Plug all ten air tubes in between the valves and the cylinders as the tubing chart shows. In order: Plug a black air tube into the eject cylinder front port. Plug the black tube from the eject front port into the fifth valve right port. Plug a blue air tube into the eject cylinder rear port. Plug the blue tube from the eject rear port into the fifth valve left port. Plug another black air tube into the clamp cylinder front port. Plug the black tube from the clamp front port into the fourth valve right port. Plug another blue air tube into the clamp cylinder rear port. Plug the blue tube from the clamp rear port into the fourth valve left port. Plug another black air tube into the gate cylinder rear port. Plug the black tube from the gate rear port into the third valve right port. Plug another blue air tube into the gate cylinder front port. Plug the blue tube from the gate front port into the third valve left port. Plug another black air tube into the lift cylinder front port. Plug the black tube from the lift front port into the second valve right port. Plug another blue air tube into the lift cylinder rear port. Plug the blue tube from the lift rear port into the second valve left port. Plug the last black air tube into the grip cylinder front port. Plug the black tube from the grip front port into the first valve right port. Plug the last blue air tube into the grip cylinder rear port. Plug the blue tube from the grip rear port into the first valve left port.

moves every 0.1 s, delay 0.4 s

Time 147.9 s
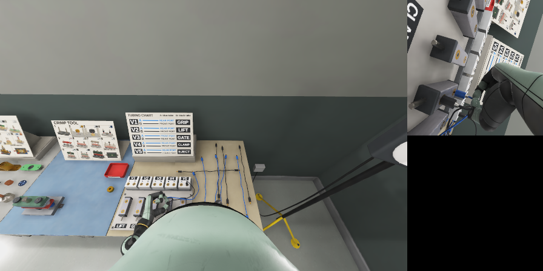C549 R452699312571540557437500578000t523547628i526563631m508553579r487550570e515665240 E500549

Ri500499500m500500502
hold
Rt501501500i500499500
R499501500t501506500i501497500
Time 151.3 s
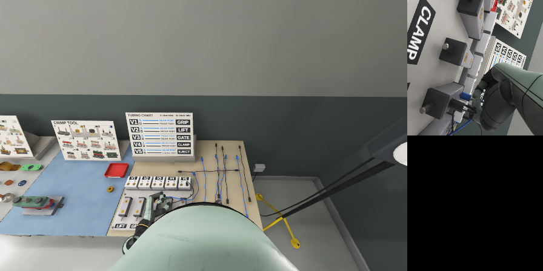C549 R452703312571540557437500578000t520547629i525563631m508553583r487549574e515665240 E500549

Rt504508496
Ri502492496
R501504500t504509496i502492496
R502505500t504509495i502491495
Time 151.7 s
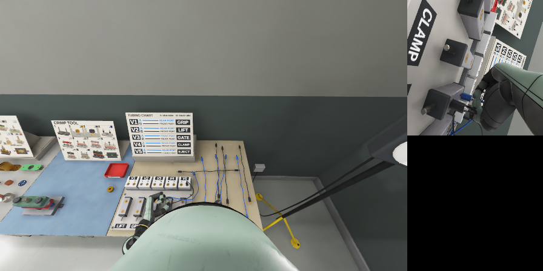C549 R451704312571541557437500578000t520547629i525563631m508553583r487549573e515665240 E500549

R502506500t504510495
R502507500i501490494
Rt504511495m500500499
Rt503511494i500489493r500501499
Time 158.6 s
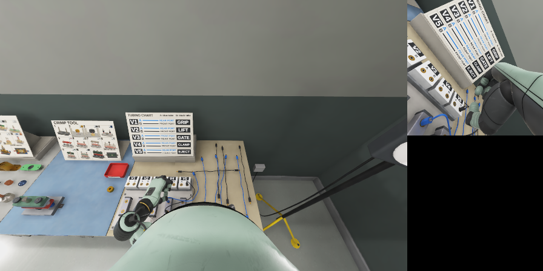C549 R456679317540588527503469595009t522536629i524576630m508553590r487549579e510665239 E500549

R513498513503514510500
R513499513503515510500
R514499513503514509500
R514498513503514509500
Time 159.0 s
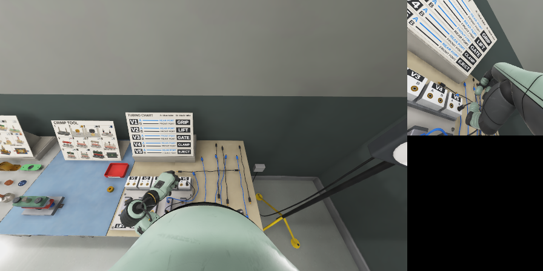C549 R462679322530593521528470591009t522536629i524576630m508553590r487549579e508665238 E500549

R514498513504514509500
R514499514504515509500
R513500514503515509500
R513501514503514509500
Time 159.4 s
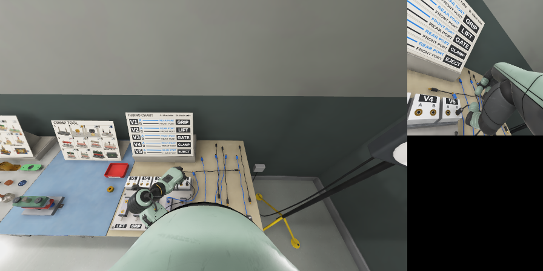C549 R468679328520596519552473581009t522536629i524576630m508553590r487549579e505666239 E500549

R513503514504514508500
R513509512503515507500
R511516510501516507500
R509521509500516506500
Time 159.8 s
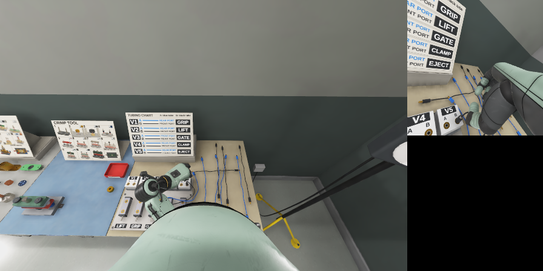C549 R473678334510597521572479566009t522536629i524576630m508553590r487549579e502666242 E500549

R508525509499516506500
R508526509499516505500
R508526509498517504500
R508527509498517504500
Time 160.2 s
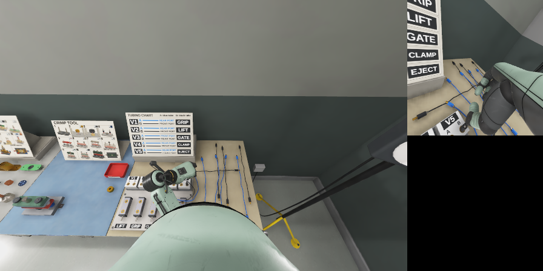C549 R479682340503597523588487546009t522536629i524576630m508553590r487549579e499666245 E500549

R507527509498517504500
R508527509498517503500
R508526508498516502500
R507524507498514501500
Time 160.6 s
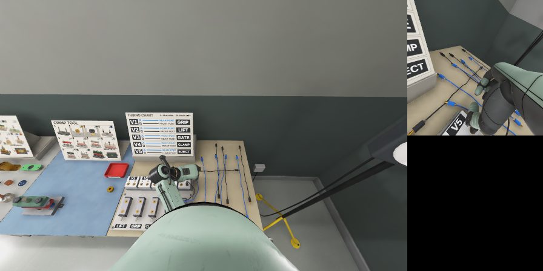C549 R482694344500598521597495522009t522536629i524576630m508553590r487549579e496665251 E500549

R505522506498512500500
R503516504498508500500
R502510502
R501505500500501501500
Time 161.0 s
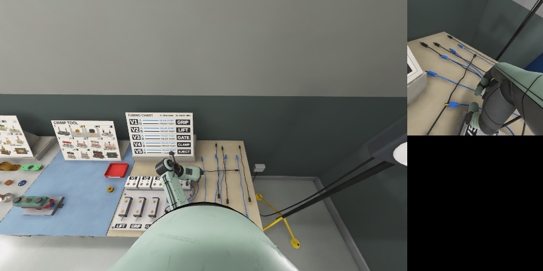C549 R486707348501598518600500497009t522536629i524576630m508553590r487549579e493664258 E500549

hold
R500500499500500500500
hold
hold
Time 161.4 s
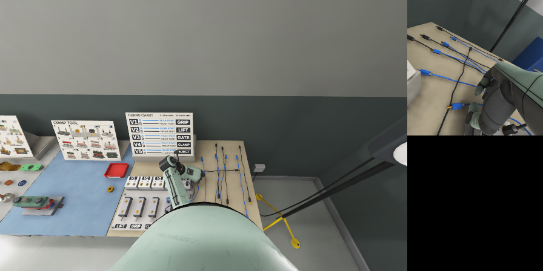C549 R487714349503599515599500484009t522536629i524576630m508553590r487549579e491663263 E500549

hold
hold
R500500501
hold
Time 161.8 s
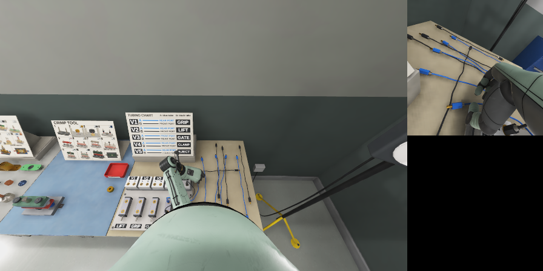C549 R487715349502599515599500483009t522536629i524576630m508553590r487549579e491663263 E500549

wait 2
R500505501
R500511501
R500515502
R499516503
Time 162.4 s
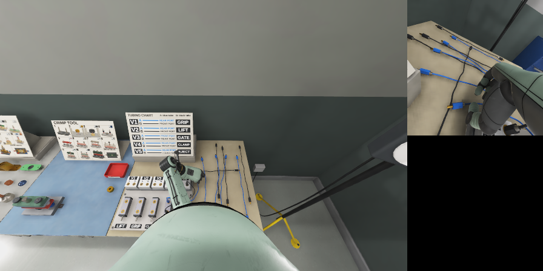C549 R487715350502599515599500484009t522536629i524576630m508553590r487549579e491663264 E500549

R499514502
R500510500
R500506500
R500505500500499499500
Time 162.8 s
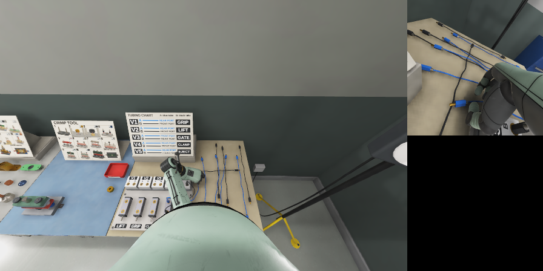C549 R487720350502599515599500483009t522536629i524576630m508553590r487549579e491663264 E500549

hold
R500501499
hold
hold
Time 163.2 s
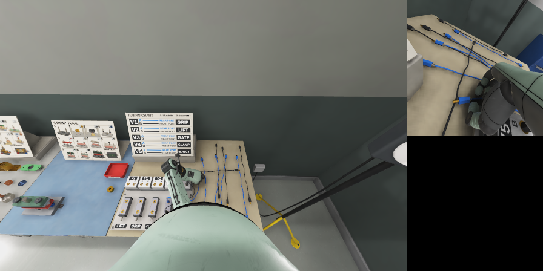C549 R487724351502599515599500483009t522536629i524576630m508553590r487549579e491663265 E500549

Rt500502500i500497500
Rt499504500i500495500
hold
Ri501495500
Rt500502500i501495500
Ri501495500
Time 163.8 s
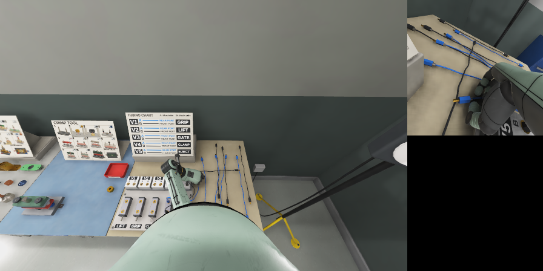C549 R487724351503599515599500484008t523537629i524575630m508553590r487549579e491663265 E500549

Rt499503500i500495500
Rt499504500i500495500
Rt499504500i500495500
Rt499504500i500495499
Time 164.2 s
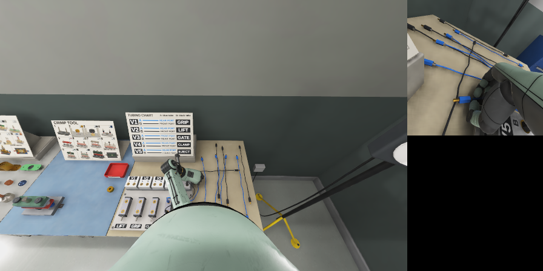C549 R487724351503599515599500484001t523540629i525569631m508553590r487549579e490663265 E500549

Rt499504500i501495499
Rt499505500
Rt499501500
Rt500509496i501492495m500500498r500500499
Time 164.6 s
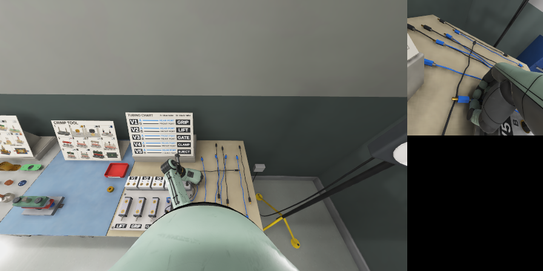C549 R487724351503599515599499484000t523543629i525564631m508553590r487549579e491663265 E500549

Rt501517490i503484489m500499496r500500496
R501500499t503524485i505479484
Rm500500496r500500496
Rm500500496r500500497
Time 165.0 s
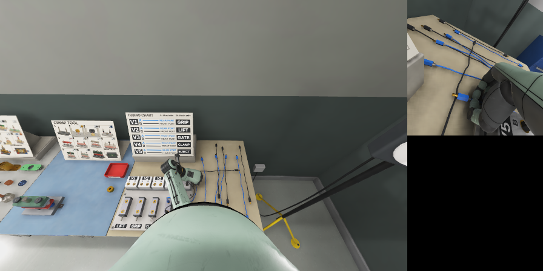C549 R487724351503599515599499484000t523544629i525562631m508553590r487549579e490663265 E500549

Rm500500496r500500497
Rm500500496r500500497
Rm500500496r500501497
Rm500500496r500501497
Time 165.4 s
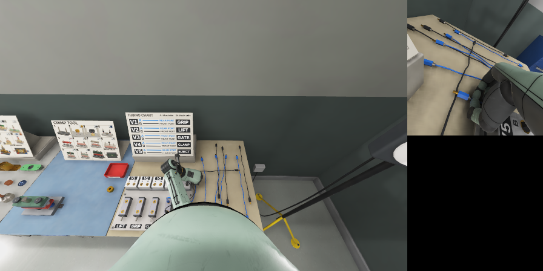C549 R487724351503599515599499484000t524545628i526560630m508552585r487549575e490663265 E500549

R501498499m500500496r500501497
R500493499m500501497r500501497
R500488499t502523487i504481486
R500482499501499501500m500501499r500502499
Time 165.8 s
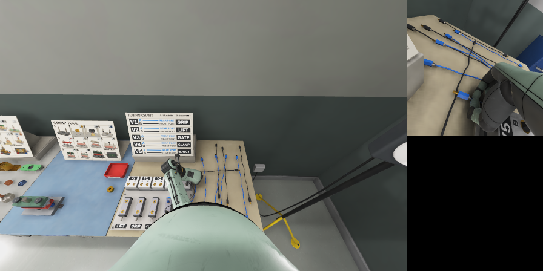C549 R487724351503599515599499484000t524545628i526560630m508552580r487549571e490663265 E500549

R500477499502497501500t503523486m500501499
R500475500502493501500t503520488i504483487r500501499
R501476500502489500500t502516491i503486490m500501498
R501480500503487500500t502517490i503485489m500500499
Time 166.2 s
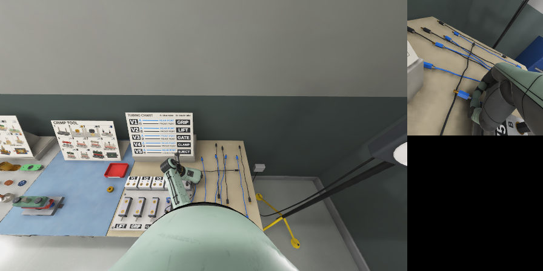C549 R487721350503599515599499484000t523546629i526559630m508553576r487551568e490663265 E500549

R500484500503487500500t503519489i504483488
R500489500502489499500t503522487i504481486m500500501
R501493500501492499500t503521487i504482486
R500497501501496500500t502517490i503485489m500500499r499501499
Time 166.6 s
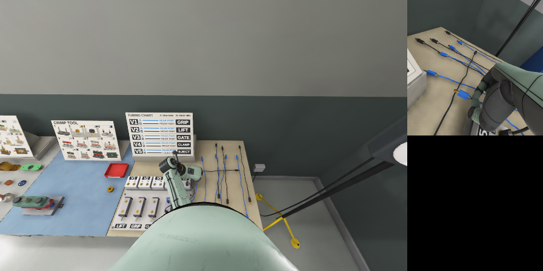C549 R487710350500598518600501497000t523546629i526560630m508554575r487552567e492664260 E500549

R500499500501499500500t501513493i502489492
Rt501512494i502490493m500500499
Ri502489493m500500501r500499500
Rr500499501
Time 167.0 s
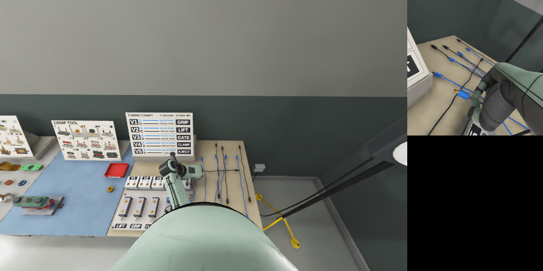C549 R487705351498598520599500512000t523546629i526560630m508554575r487552567e495665255 E500549

hold
Rt502513492i503488492
Rt502516491i503486490
Rt503518489i504484488
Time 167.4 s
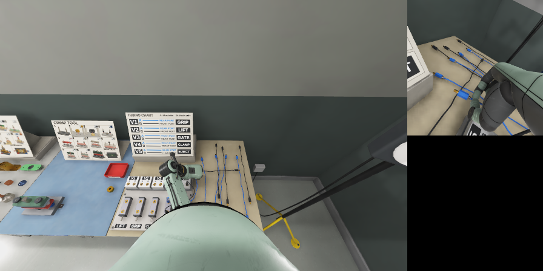C549 R487705351497598521599500512000t522546630i526561631m508554575r486552566e495665254 E500549

Rt503520488i504482487
R500498500500498499500t502517490i503485489
R500496500499496498500t502513493i503489493r500501499
R499492499498493497500i502489493
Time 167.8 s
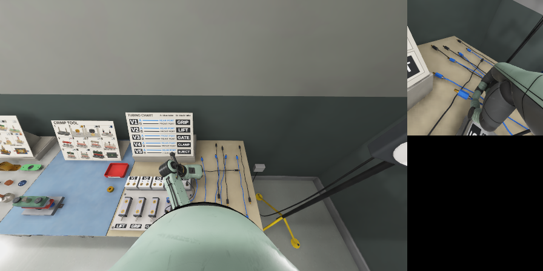C549 R487705350498598521599500512000t522546630i525560631m508554575r486552567e495665254 E500549

R498488499498490495500r501500500
R497485499498487493500
R497483498498486492500
R498482498497485492500t502515492i503487491
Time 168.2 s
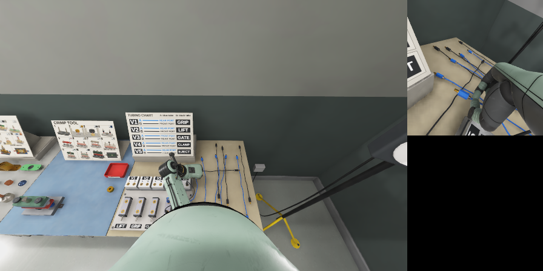C549 R487704350499598520599498516000t522546630i525561631m508554575r486552567e495665254 E500549

R498482498496485491500t501514492i502488491
R497482498497486490500
R497482498497486490500t502516491i503486490
R496483498496486490500t502512493i503488492
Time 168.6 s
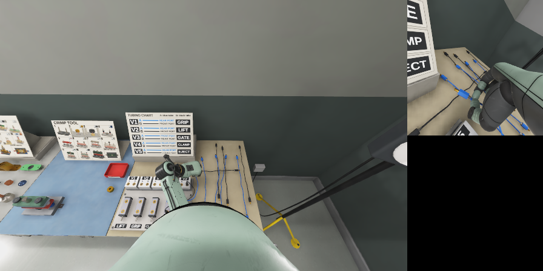C549 R487697350506598516593489536000t522546630i526561631m508554575r487552567e496665252 E500549

R496483498496487490500t502514492i503486491
R495485496496487490500
R493488495496487490500
R491490494495487489500
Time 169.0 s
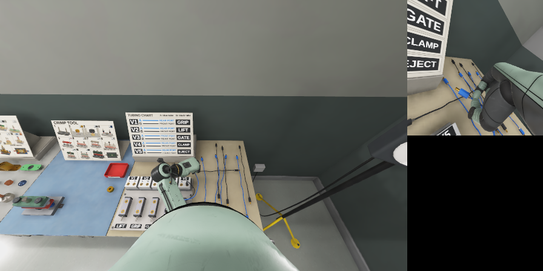C549 R486689349517598513580478556000t522546630i525561631m508554575r487552567e497665250 E500549

R490492493495487489500t502513493i503488492
R490493492495488489500
R491493492495488489500
R490493492495488489500
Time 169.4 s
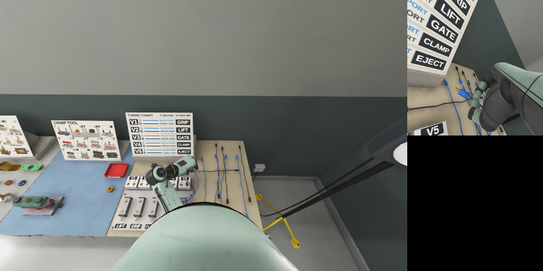C549 R484682347530595512562471573000t522545630i525561631m508554575r487552567e497666249 E500549

R490493492495488489500
R490493493495488489500
R490494493495488488500
R490496493495489487500
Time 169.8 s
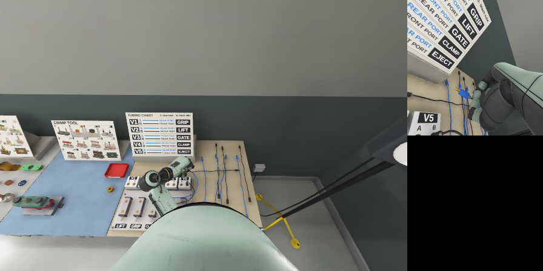C549 R480679343544589512541468585000t522545630i525562631m508554575r487552567e497666247 E500549

R491500494494490487500
R493504495493491487500
R493507495493492487500
R493508495493492487500
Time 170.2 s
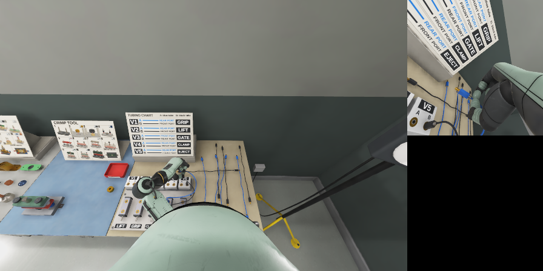C549 R476675340558580515519469593000t522545630i525562631m508554575r487552567e498666245 E500549

R494508496493492487500
R494509496493493486500
R494509496494493486500
R493509496494492487500
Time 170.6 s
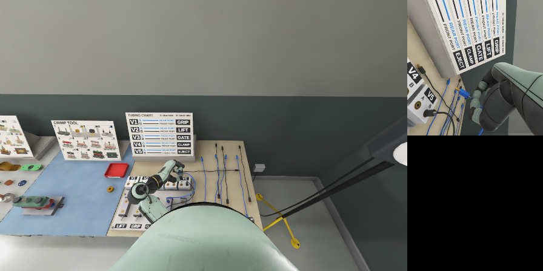C549 R473677338571568516500477597000t522545630i525562631m508554575r487552567e498666245 E500549

R494509496494493487500
R496512497495495489500
R497515498496496492500
R498517499497497496500
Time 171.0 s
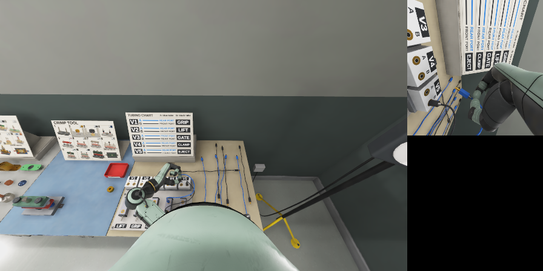C549 R471680336583553519485489598000t522545630i525562631m508554575r487552567e498666245 E500549

R499518499499499499500
R500514499
R500508500500500500500
R500504500
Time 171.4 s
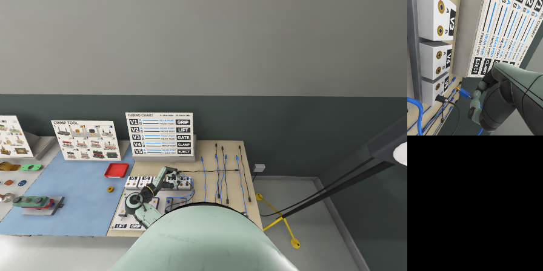C549 R469685335588541522476499597000t522545630i525562631m508554575r487552567e498666245 E500549

hold
hold
hold
R504503500
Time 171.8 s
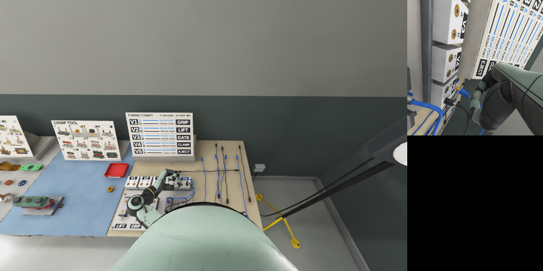C549 R469691335589541522476500597000t522545630i525562631m508554575r487552567e498666245 E500549

R508506500
R509507500
R508507500
R505507500
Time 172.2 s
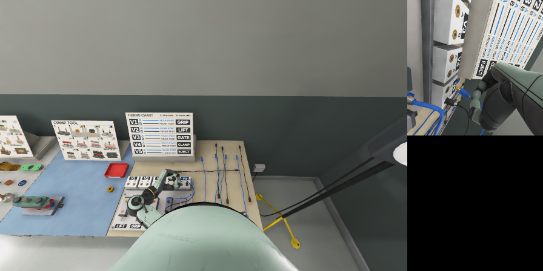C549 R469691335589541522476500597000t522545630i525562631m508554575r487552567e498666245 E500549

R501506500
R500505500
R500504500
R500504499
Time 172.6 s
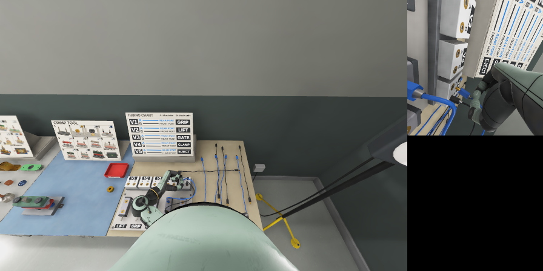C549 R472694335589541522476500597000t522545630i525562631m508554575r487552567e500666243 E500549

hold
R497502500t502514493i503486491
R494501501t503516491i504484489
R492501501t503518489i504483487
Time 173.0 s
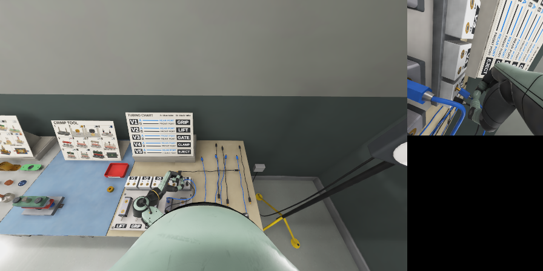C549 R473696335589541522476500597000t522545630i525562631m508554575r487552567e501666243 E500549

R493502500t503520488i504481486
R496502500t504522486i505479484
Rt504524484i505477482
hold
